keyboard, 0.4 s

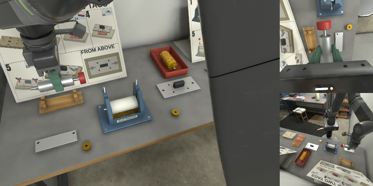R -213 359 376, 1 100 1, 34 0 -94, 29. Base. Camera 535, 2 72 69, 100 -2 0

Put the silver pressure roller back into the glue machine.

> d76 r4 w14 x29
